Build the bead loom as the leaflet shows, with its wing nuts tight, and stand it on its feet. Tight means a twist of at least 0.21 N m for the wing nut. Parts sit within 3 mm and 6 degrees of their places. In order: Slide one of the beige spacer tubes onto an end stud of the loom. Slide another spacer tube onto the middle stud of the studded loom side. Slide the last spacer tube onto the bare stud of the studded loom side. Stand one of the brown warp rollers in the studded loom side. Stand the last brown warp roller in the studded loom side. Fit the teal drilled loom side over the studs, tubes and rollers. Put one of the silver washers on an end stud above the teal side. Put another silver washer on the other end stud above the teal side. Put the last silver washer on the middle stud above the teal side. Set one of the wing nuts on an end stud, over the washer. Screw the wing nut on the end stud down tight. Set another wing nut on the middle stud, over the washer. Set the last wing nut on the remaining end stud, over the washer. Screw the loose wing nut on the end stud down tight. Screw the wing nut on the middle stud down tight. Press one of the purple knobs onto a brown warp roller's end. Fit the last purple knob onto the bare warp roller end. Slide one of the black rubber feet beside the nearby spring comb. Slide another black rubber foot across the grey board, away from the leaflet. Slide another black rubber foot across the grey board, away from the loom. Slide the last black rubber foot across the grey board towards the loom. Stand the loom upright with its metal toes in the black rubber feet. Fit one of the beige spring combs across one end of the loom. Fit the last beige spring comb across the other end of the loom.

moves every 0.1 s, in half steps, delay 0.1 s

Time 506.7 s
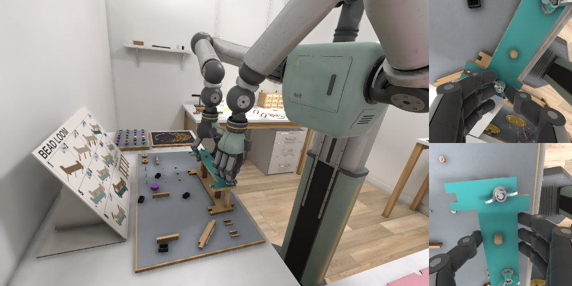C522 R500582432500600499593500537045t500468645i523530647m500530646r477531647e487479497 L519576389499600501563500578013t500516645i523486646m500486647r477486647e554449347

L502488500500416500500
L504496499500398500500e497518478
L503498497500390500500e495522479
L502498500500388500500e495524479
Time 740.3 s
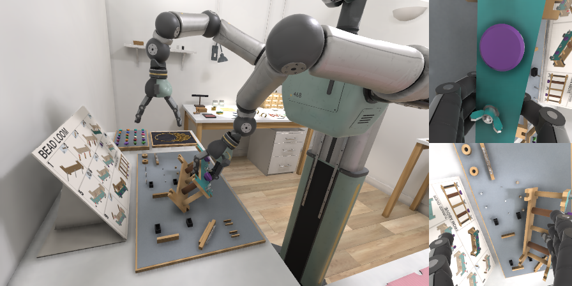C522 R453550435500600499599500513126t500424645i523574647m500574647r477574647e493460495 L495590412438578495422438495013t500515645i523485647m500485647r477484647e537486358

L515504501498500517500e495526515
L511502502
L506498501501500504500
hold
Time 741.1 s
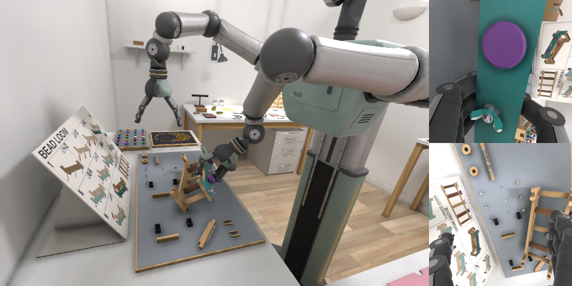C522 R453550434500600499599500513126t500424645i523574647m500574647r477574647e493459495 L497591412431572494428430495013t500516645i523485647m500485647r477484647e536490360

Lt500499500
Lt500498500i500502499m500502499r500503499
Lt500499500i500501500m500501499r500502499
Lt500512502i500488501m500488501r500489501
Lt500532502i500469502m500469502r500473502
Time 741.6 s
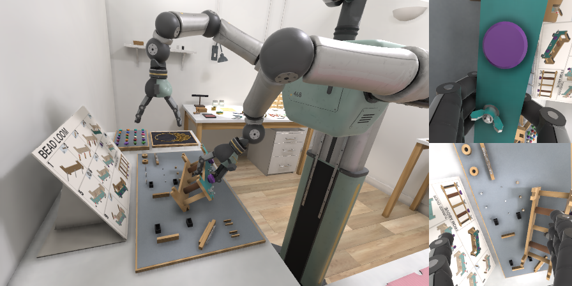C522 R453550434500600499599500513126t500424645i523574647m500574647r477574647e493459495 L497591412431572494428430495013t500515645i523485646m500485647r477484647e536490360

Lt500541500i500462500m500462500r500466501
Li500469498m500470498r500472499
Lr500482498
Lr500491498
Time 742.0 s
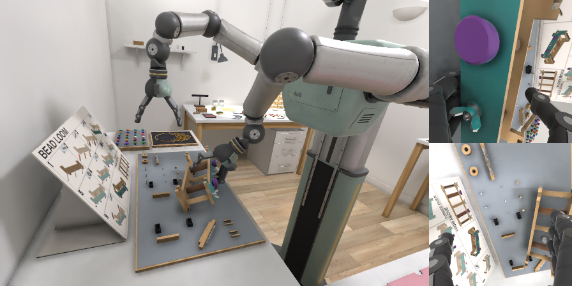C522 R453550435500600499599500513126t500424645i523574647m500574647r477574647e493459495 L497591412430572494429430495086t500552646i523448647m500448648r477450648e536490360

Li500497500
hold
Lm500499500
hold
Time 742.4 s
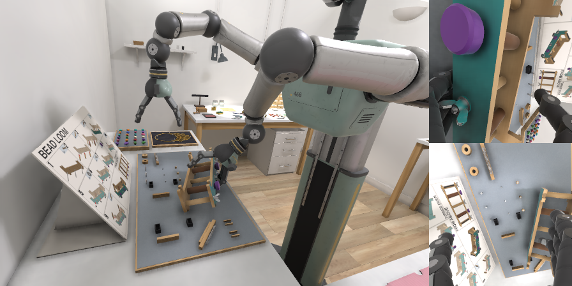C522 R453550434500600499599500513126t500424645i523574647m500574647r477574647e493459495 L497591412431572494428430495096t500557645i523443647m500444646r477442646e536490360

Lt500501500
L502498500
L502500500
L504502499
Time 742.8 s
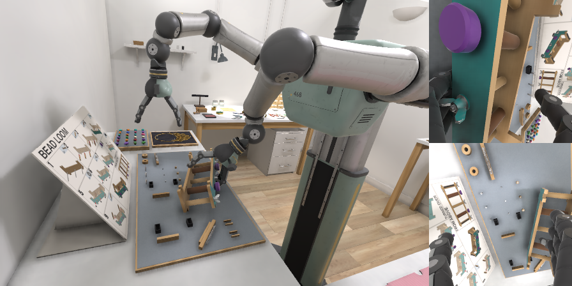C522 R453550434500600499599500513126t500424645i523574647m500574647r477574647e493459495 L497591412431572494428430495097t500558645i523443647m500443647r477441646e536490360

L508502498
L510504500
L510504500
L510504498
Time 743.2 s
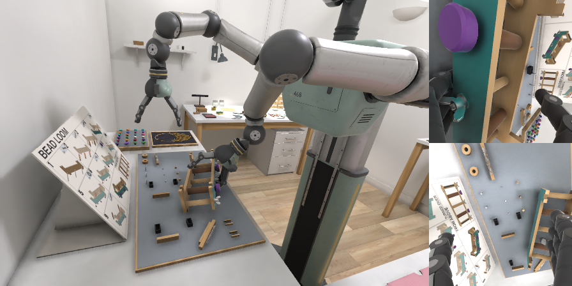C522 R453550434500600499599500513126t500424645i523574647m500574647r477574647e493459495 L498592412430572494429430495097t500558645i523443647m500443647r477441646e536491361

L508504498
L508504500
L508502500
L508500500
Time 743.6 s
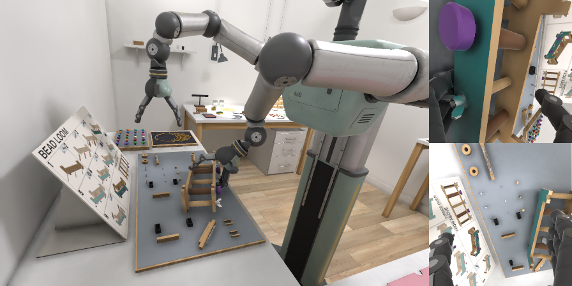C522 R453550434500600499599500513126t500424645i523574647m500574647r477574647e493459495 L499594412430572494429430495097t500558645i523443647m500443647r477442646e535492361

L506500501
L506498501
hold
L506494499
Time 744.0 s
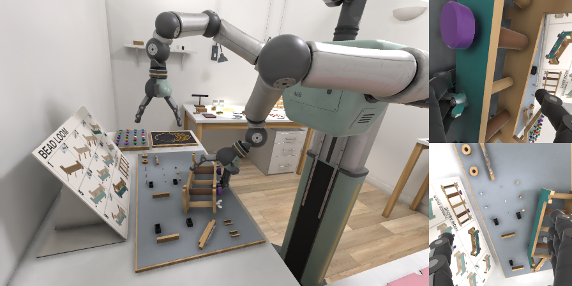C522 R453550434500600499599500513126t500424645i523574647m500574647r477574647e493459495 L500594412430572494429430495097t500558645i523443647m500443647r477442646e535493361

L508494498
L510494500
L513496501
L515498501
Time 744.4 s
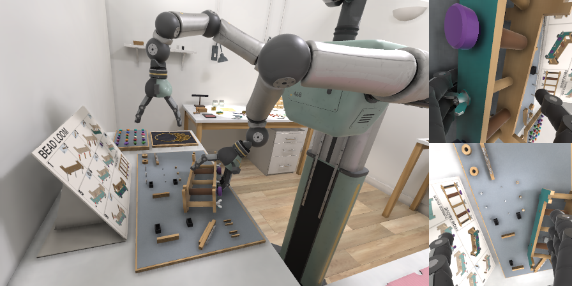C522 R453550434500600499599500513126t500424645i523574647m500574647r477574647e493459495 L500593412430572494429430495097t500558645i523443647m500443647r477442646e535492361

hold
L506498499
hold
hold
hold
